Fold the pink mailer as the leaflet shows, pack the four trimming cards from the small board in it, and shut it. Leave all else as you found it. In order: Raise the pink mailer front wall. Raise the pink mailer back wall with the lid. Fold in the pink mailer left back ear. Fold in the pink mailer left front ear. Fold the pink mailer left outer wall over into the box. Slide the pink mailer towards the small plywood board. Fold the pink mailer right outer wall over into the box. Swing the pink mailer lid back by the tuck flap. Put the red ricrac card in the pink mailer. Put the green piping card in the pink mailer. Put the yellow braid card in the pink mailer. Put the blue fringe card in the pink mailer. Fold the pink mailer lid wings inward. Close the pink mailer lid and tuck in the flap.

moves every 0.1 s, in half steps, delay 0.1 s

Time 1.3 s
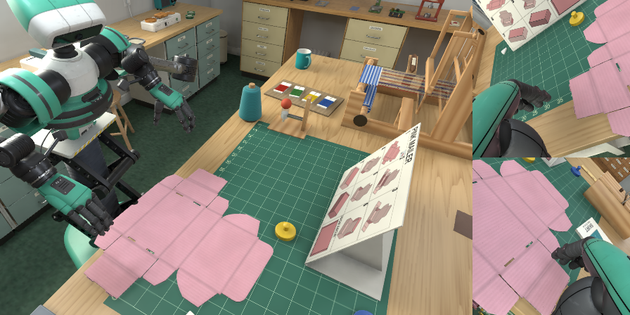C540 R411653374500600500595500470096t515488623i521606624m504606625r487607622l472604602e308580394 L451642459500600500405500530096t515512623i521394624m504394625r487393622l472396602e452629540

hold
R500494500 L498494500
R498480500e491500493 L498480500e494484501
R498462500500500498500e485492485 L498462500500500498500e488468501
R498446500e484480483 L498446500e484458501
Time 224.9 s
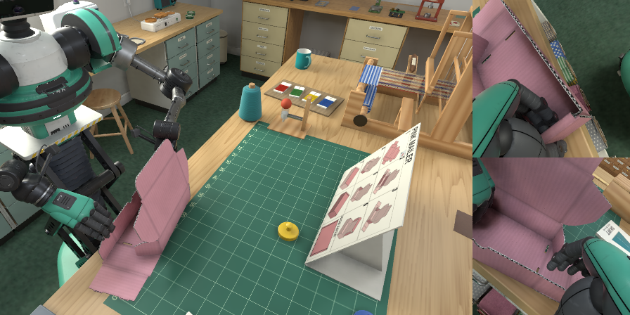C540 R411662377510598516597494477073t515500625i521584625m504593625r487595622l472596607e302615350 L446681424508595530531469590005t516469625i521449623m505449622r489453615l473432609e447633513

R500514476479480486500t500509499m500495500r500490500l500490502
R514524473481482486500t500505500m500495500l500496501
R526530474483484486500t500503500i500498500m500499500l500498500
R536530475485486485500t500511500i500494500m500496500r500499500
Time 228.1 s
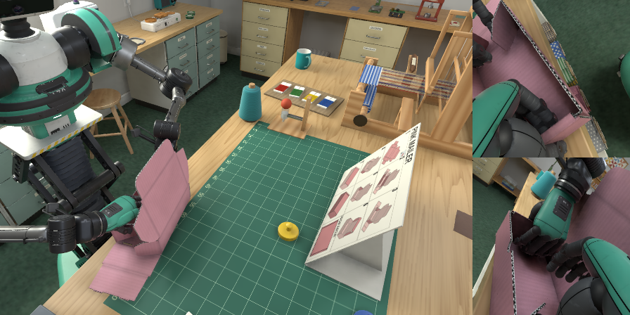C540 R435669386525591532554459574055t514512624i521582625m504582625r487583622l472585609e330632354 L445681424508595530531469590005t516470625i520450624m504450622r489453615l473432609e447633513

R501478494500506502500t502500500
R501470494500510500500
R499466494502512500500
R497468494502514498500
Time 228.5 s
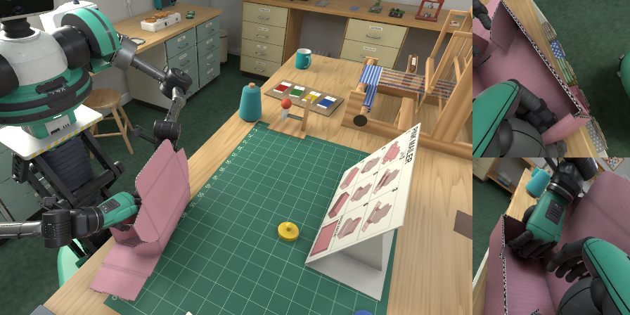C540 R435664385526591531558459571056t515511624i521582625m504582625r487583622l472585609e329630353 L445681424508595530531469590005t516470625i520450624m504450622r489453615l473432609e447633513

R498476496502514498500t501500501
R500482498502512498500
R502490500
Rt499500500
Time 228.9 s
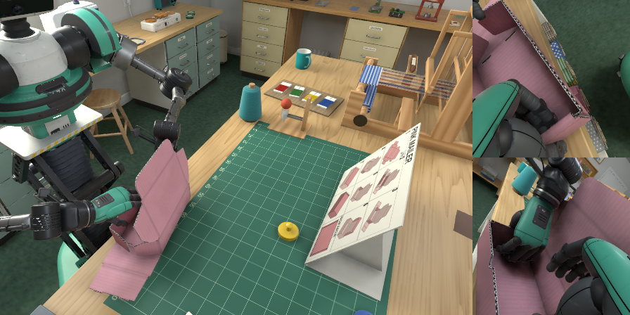C540 R435659385530591530563458565056t516511625i521582625m504582625r487583622l472585609e324628351 L445681424508595530531469590005t516470625i520450624m504450622r489453615l473432609e447633513

R502500500
hold
hold
Rt505502500i500504500m500501500
Rt531518498i501516499m500512502r500504500l500501500
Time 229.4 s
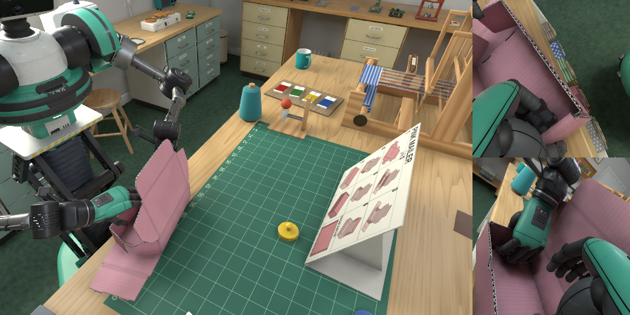C540 R435659385530590530563457565056t515511625i521582625m504582625r487583622l472585609e324628351 L445681424508595530531469590005t516470625i520450624m504450622r489453615l473432609e447633513

Rt551542486i503536491m500537499r499515500l497507498
Rt548562468i504547481m500557487r497538494l493519492
Rt518570456i505541475m500550480r496552480l490528485
Rt491554462i503524481r496543477l492526483
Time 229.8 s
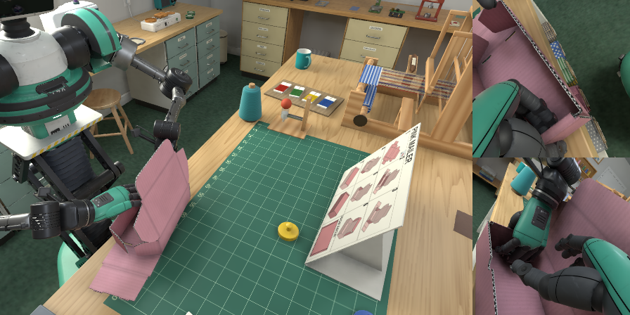C540 R435659385530591530563457565052t572561604i524626613m504630620r486611620l468598605e324628351 L445681424508595530531469590005t516470625i520450624m504450622r489453615l473432609e447633513

Rt484530480m500511491l495519484
Rt491509495i501502498m500502498l498508492
Rt493499504i501493508m500480513r500492507l498502498
Rt493489513i502485514m501422514r503445523l502482512
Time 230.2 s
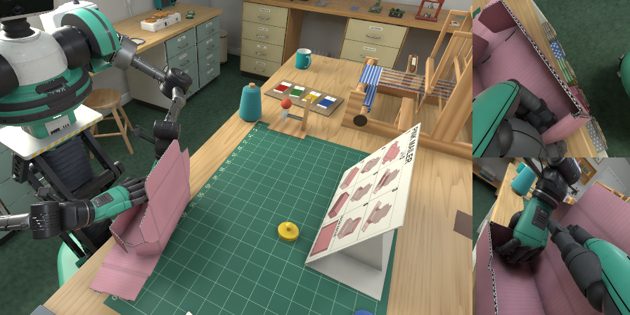C540 R434659385530590530563457565028t560601576i527641599m504647608r482644599l462620589e324628351 L445681424508595530531469590005t516470625i520450624m504450622r489453615l473432609e447633513

Rt484483516i502473519m501397476r507402498l509437511
Rt475483514i502481513m501422441r507409455l514420481
Rt478490506i501489506r509452441l513442453
Ri500496502r502492463l508480458
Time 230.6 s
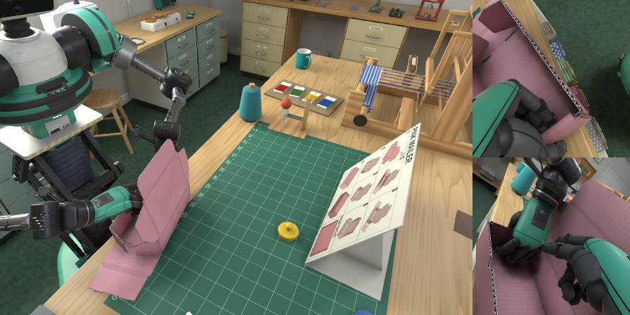C540 R435659385530591530563457565000t543584597i529616619m505540577r491539584l472544588e324628351 L445681424508595530531469590005t516470625i520450624m504450622r489453615l473432609e447633513

Rt494495496i499494502m500500494r499500490l504498482
Rt502494497r500500494l501501495
R498502504500502502500r500500496l500500496
R491506511498504504500t500497499l500501497 L503514506502500500500
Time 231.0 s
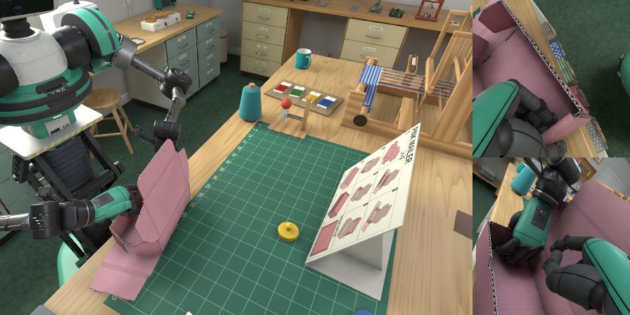C540 R435659385530591530563457565000t533581595i529610621m505540564r490537561l478537557e324628351 L445681424508595530531469590005t516470625i520450624m504450622r489453615l473432609e447633513

R480510522497506506500t500498500e479484492 L503512506498500500500
R471514533495508509500 L503512506496500500500
R467514539493510509500 L503510506494500503500
R466514543493510509500 L503510506492500503500
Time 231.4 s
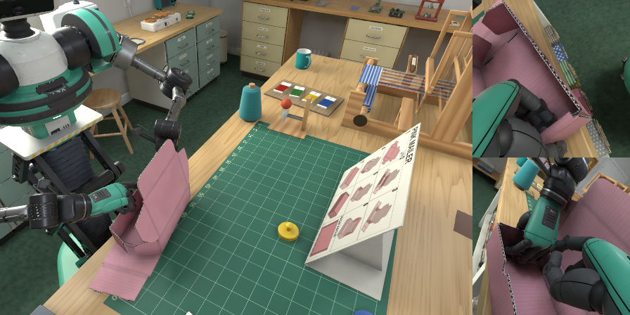C540 R430661389527593526568462563000t533579594i529610621m505540564r490538559l478538554e320625350 L445681423507596527532473591005t516470625i520450623m504450622r489453614l473432609e447633514

R466514543493512507500 L501510506490500503500
R466516545493512507500 L501508506488500503500i501500498m500499499
R466516545492514505500 L501508506488500503500i501499499m501499499
R464514545492514505500 L501508506488500503500i502499498m501499499
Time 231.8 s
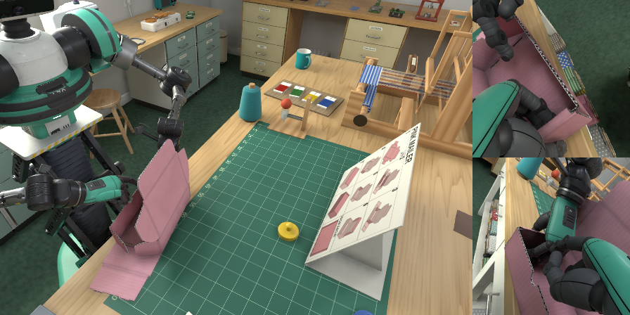C540 R423665398524595519575469558000t533579594i529610621m505540564r490538559l478538554e315622349 L446681424505598519532480593005t516469625i521449623m504449622r489453615l473432609e446634518

R464512545492514503500 L500506504488500503500i501503499
R466512547492514503500 L500506502488498503500i500506498m500502500r500504498
R472520547490514503500 L500504500488498503500t500488497i498508499m499504501
R484526546488516503500 L500504502488498505500
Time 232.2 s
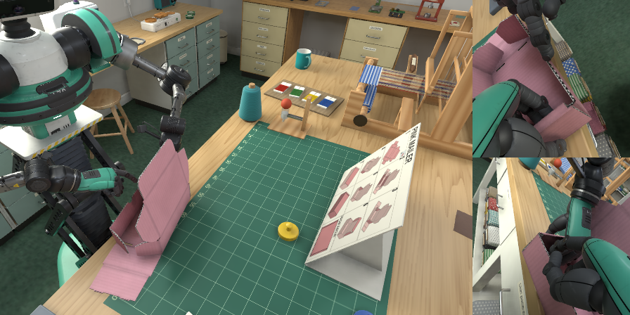C540 R416667407524596511581474552000t533579594i529610621m505540564r490538559l478538554e311621350 L446681424504599511532488594005t516468625i523448623m505449622r488452615l473432609e445634522

R494528539488516503500 L500506502488500505500
R501526528492512503500 L500506502490500503500i499503498m500500498
R503520516494508503500 L500506500i499502498m501500497
R503510506 L500506500496500502500i499501498m501499497
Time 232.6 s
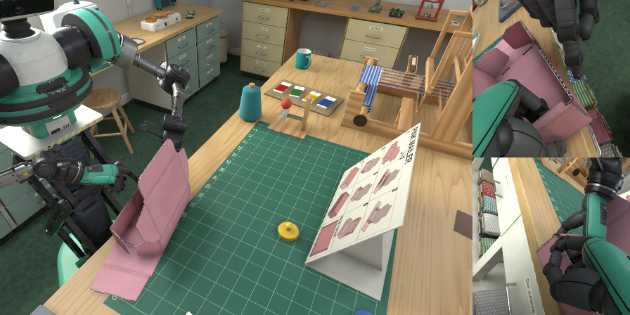C540 R414673414523597503586479546000t533579594i529610621m505540564r490538559l478538554e312630354 L445680424502600505532495595005t515469625i521449624m504449622r488452615l472432609e444634526

Li499503497m501500497
Li500506497m501501499
Li500509497m500503501
hold
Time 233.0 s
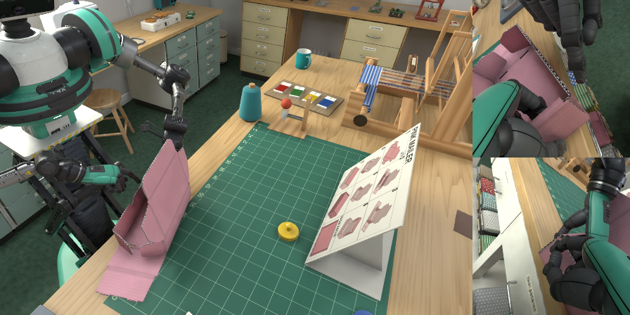C540 R415673414522597502587479545000t533579594i529610621m505540564r490538559l478538554e313631355 L445681424501600504532496595005t515468625i520448623m505449620r488453615l472432609e444634526

R502500500
R506500499 Li501504499m499501501
R508500499 Li501505499m498501501
R510498499500502498500 Li501507498
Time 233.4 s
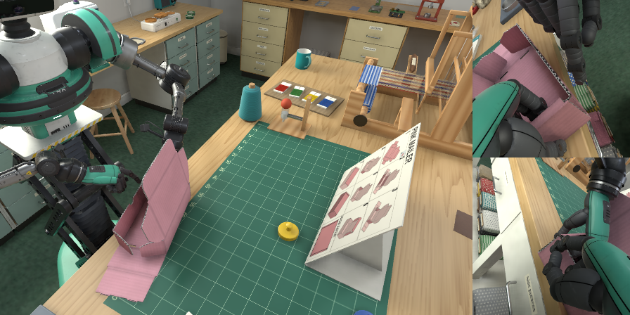C540 R415673414522597502587479545000t533579594i529610621m505540564r490538559l478538554e313632355 L445680423501600503532496595005t516469625i521448624m504450622r488453615l472432609e444634526

R510500499 Li499509496m499501499
R510500499 Li498511495m501502498
R510500499498500500500 Lm502502497
R510498499498502500500 L500506502
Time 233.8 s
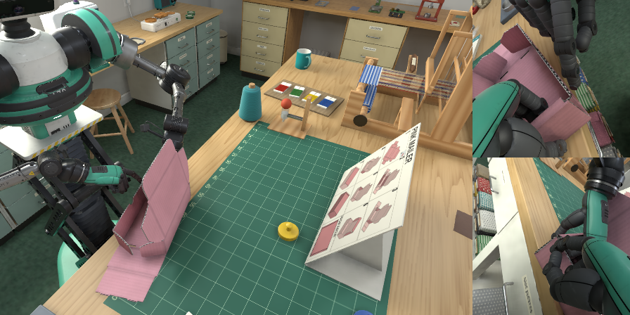C540 R417673414523597501587479544000t533579594i529610621m505540564r490538559l478538554e314633356 L445680423501600503532496595005t516469625i521449624m503450622r488453615l472432609e444634526

R510498499
R510500499
R512502499498502500500
L500506502500500500500
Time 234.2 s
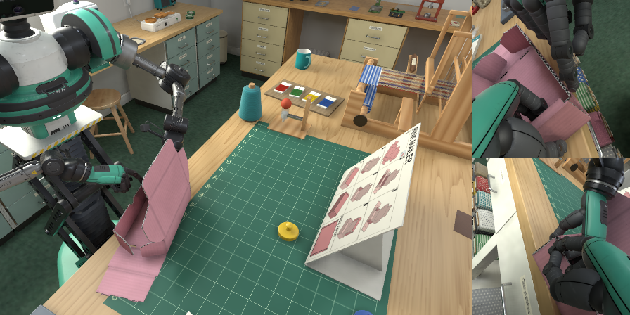C540 R418673414523597501587479544000t533579594i530607622m505540564r490538559l478538554e316634356 L446680423501600503532496595005t516469625i521449624m505450621r488453614l472432609e444635526

Ri498503499
R504500498i497504499
Ri497505499
hold
Ri497507498
Ri497508497
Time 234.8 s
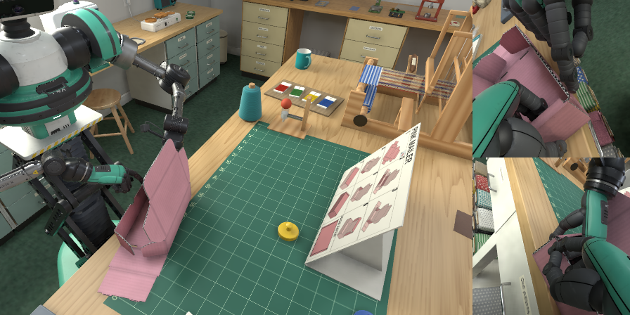C540 R419673414523597500587479544000t533579594i530606623m505540564r490538559l478538554e317634356 L446680423501600503532496595005t516469625i521449624m505450621r488453614l472432609e444634526

Ri496508497
R506498497i496508497
R508498497i496509497
hold
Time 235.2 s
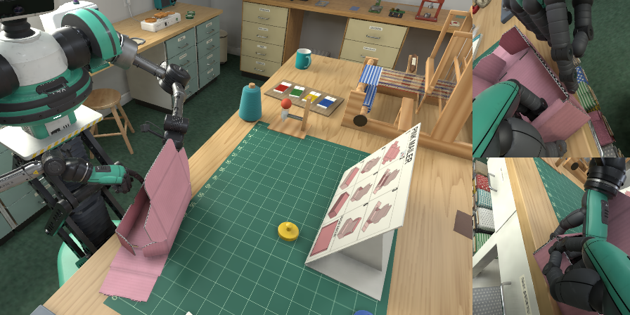C540 R419674414523597500587480544000t533579594i529607622m505540564r490538559l478538554e317634356 L446680423501600503532496595005t515469625i521449624m505450621r488454614l472432609e444634526

R508496497i497509496
R508494499i497507497
R508494497
R508496497i498508496
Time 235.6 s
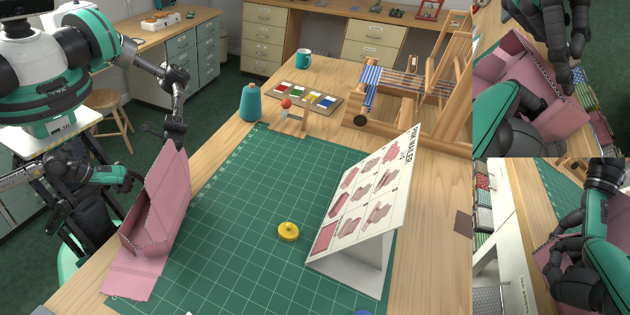C540 R420673414522597500587480544000t533579594i528608622m505540564r490538559l478538554e317635356 L446680423501600503532496595005t515469625i521449624m505450621r488454614l472432609e444634526

R508496497i498509496
hold
Ri497510496
hold
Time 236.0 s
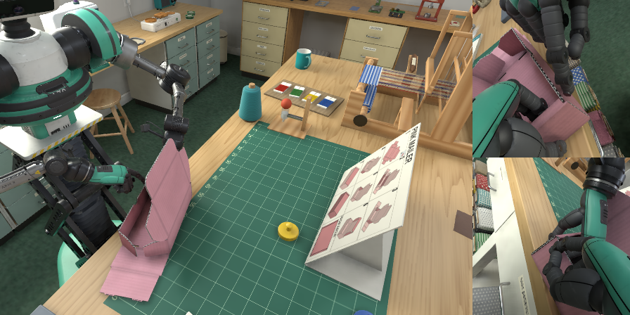C540 R420673414522597500587480544000t533579594i529608622m505540564r490538559l478538554e318635356 L446680423501600503532496595005t515469625i521449624m505450621r488454614l472432609e444634526

Ri497510495
Ri497511495
hold
Ri497510496
R500496500
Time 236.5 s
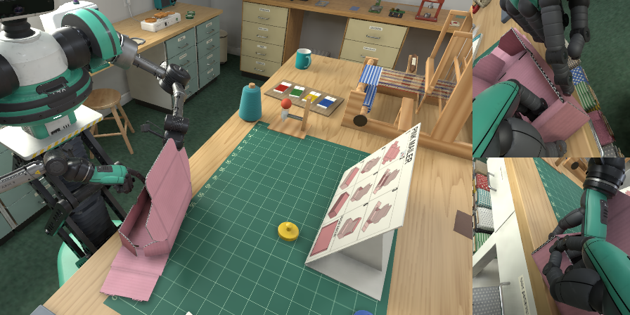C540 R420673414522597500587480544000t533579594i529609621m505540564r490538559l478538554e318635356 L446680423501600503532496595005t515470625i521450624m505450621r488454614l472432609e444634526

R494494501i497510496 Li499502498m499499502
R492486503 Lm499499503
R492480505 Lm499499504
R496474504 Li500505497m500500502
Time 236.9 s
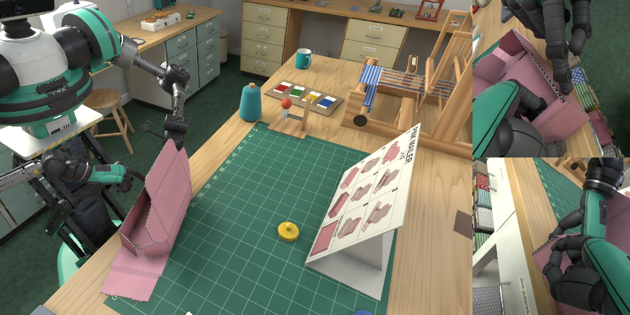C540 R419672414523597499587480544000t533579594i527614620m505540564r490538559l478538554e317634356 L446681423501600504532496595005t515469625i520448623m504449623r488454614l472432609e444634526

R502474504i500504498 Li500508496m500501499
R511478505i502495502 Li500510496m501501497
R519484506i502492504
R524490504i502492503e528504499 Li500504500m501501497
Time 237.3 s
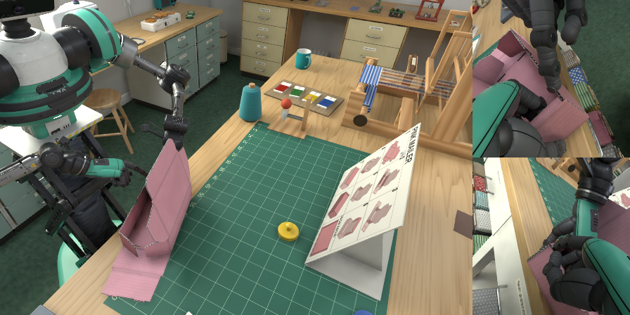C540 R419668415523597499588480543000t533579594i527618618m505540564r490538559l478538554e318634356 L446681423501600504532496595005t515469625i521448623m504449623r488454614l472432609e444634526

R524496502i501496502 Li500506499
R522500502 Li500508498m500502498
R516502501 Li499509496m500502499
Li499511495m499503501
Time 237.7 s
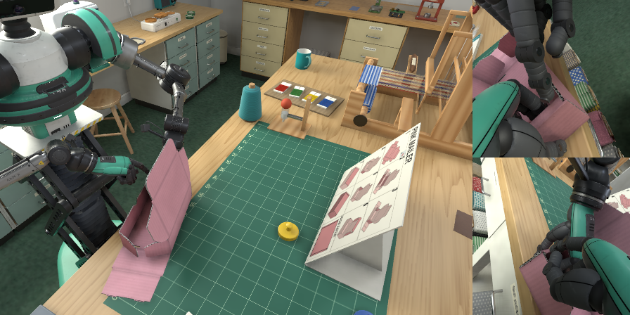C540 R424666415523597499588480543000t533579594i529611621m505540564r490538559l478538554e324635356 L446680423501600503532496595005t516469625i521449624m505450621r488454614l472432609e444634526

R502500500 Li498509495m499502502
hold
hold
hold
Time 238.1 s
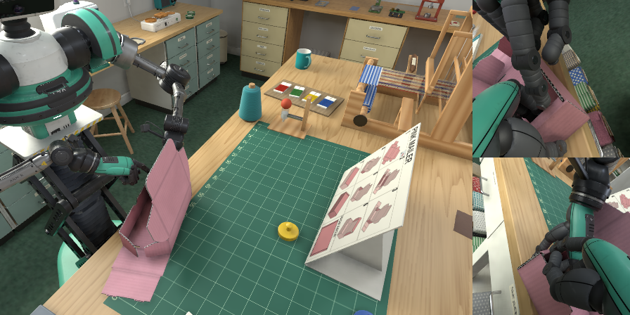C540 R425667415523597499588480543000t533579594i529610621m505540564r490538559l478538554e325636356 L446681423501600503532496595004t515469625i520449623m504451623r488454614l472432609e444634526

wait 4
R500504500
R500512500
R500518500
R500518500
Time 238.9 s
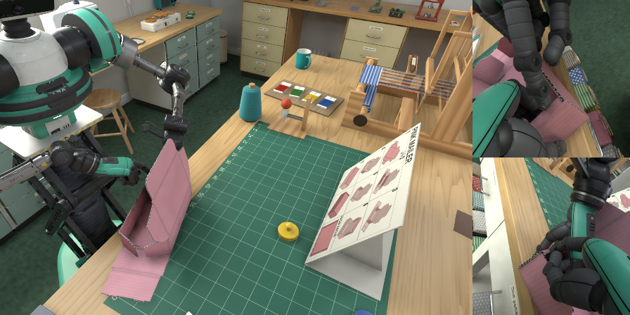C540 R425668415523597499588480543000t533579594i529610621m505540564r490538559l478538554e324636357 L446681423501600503532496595005t515469625i519449623m504451623r488454614l472432609e444634526

R498516500500500500500
R500516500
hold
R502512500i501496501
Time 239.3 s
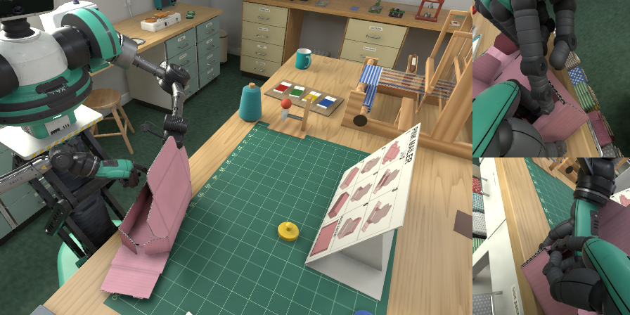C540 R425670416525597500587478543000t533579594i528614620m505540564r490538559l478538554e323636357 L446681423501600503532496595005t515470625i519450623m504451623r488455614l472432609e444634526

R500512498 Li502501499m501498498
R500514498i500493502 Li502502499m502496498
R500514498i500493503 Li502503499m502495498
R502514498i500490504 Li501505499m501499500
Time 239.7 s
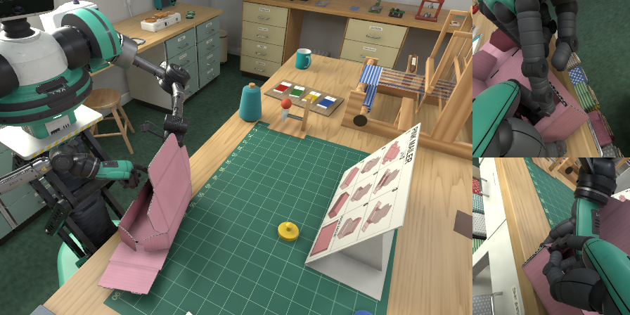C540 R425670416525597501587477543000t533579594i529615619m505540564r490538559l478538554e322636357 L446681424501600503532496595006t515469625i521449623m505449621r488455614l473432609e444634526

R502514498i500489504 Li500506499m499502501
Ri499488505 Li499507498
R500514498i499488505
Ri499487505
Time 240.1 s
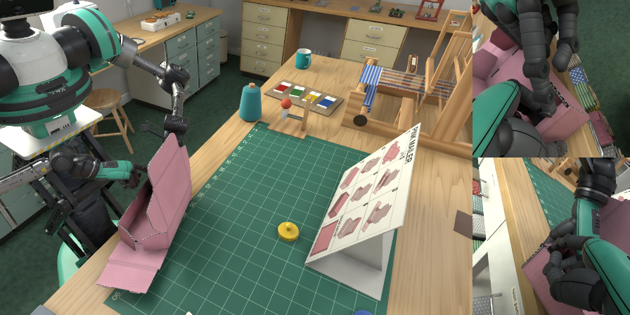C540 R425670416526596501587476543000t533579594i530615619m505540564r490538559l478538554e322637357 L446680423501600503532497595006t516470625i522450624m505449622r488455614l473432609e444634526

hold
hold
R500516496i499486505
Ri499485505
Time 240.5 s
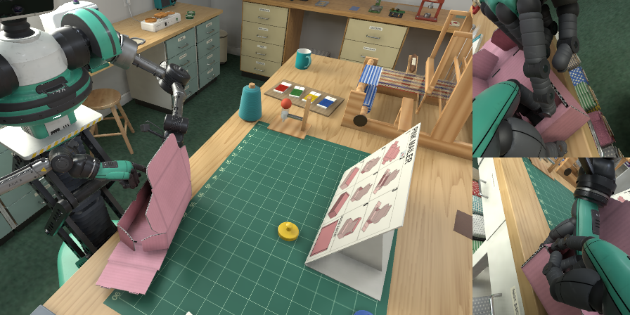C540 R425670416526596502587475543000t533579594i529615619m505540564r490538559l478538554e322636357 L446680423501600503532497595005t515470625i522450624m504449622r488455614l473432609e444634526

R499516494i499484505
R499516494i499483505
R499518492i499483505
Ri499483505
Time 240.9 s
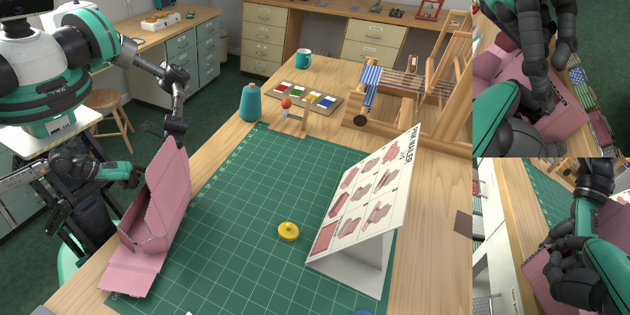C540 R425670415527596502587475543000t533579594i529614620m505540564r490538559l478538554e321636357 L446680423501600503532497595005t515470625i522450624m504449622r488454614l473432609e444634526

R497518494i500483505 Li498501498
hold
Ri500482506
Li499506497m500501500
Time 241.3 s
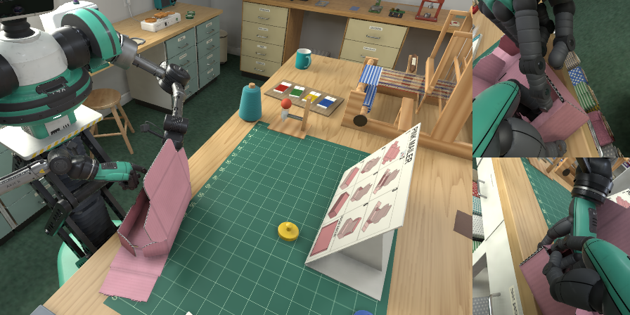C540 R425670415527596502587475543000t533579594i528613620m505540564r490538559l478538554e321636357 L446681423501600503532496595005t515469625i520448623m504449622r488453614l473432609e444634526

Ri500481506 Lt501488497i499509496m500502500r501504498
Li500511496m500503500
hold
Ri500481505 Lt500499500i500493502m500493503r498489506
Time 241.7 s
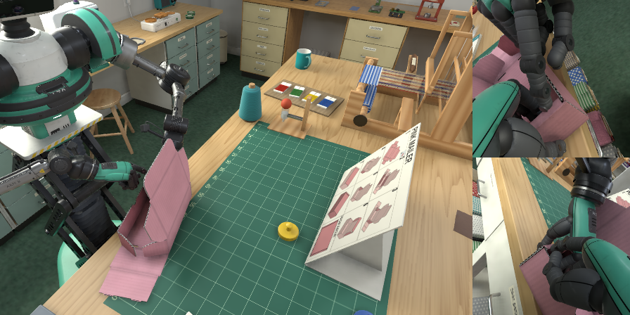C540 R425670415527596502587475543000t533579594i529612621m505540564r490538559l478538554e321636357 L446681424501600504532496595005t515469625i519449623m504450622r488453614l473432609e444634526

Lt500499500i498489503m500489504r497484507
Ri500481505 Lt500499500i497488502m500488503r496483507
Ri500480505 Li496487502m500493502r499495503
Li497488502m499497501r501504499
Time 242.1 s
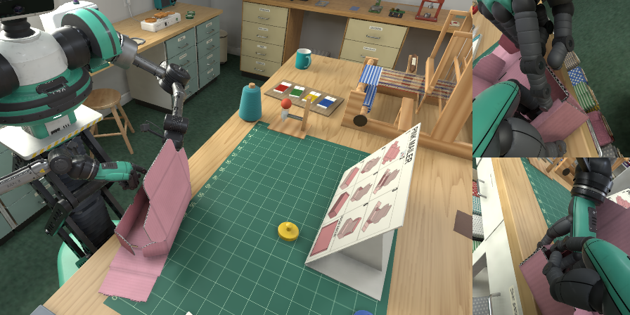C540 R425670415527596502587475543000t533579594i528611621m505540564r490538559l478538554e321636357 L446680424501600503532496595011t515469625i518444624m504443625r486439621l472432609e444634526

Li499491502m499502500r502508498
Ri500480505
Ri500479505 L500506498
Li503505500m501504499
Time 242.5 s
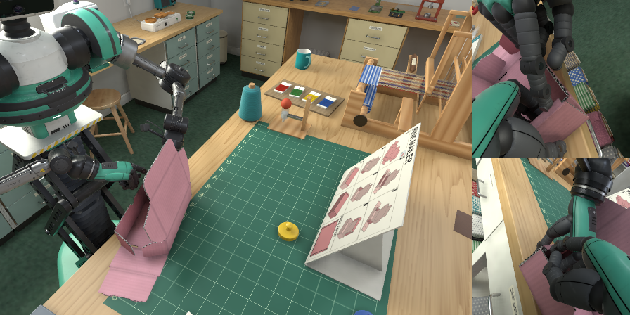C540 R425670415527596502587475543000t533579594i528611621m505540564r490538559l478538554e321636357 L446680424501600503532497595013t515469625i517441624m503443625r487444620l472433609e444634527

Li503509500m501505499
Lm501502500
Ri500479504 Li501508499
Li500504498
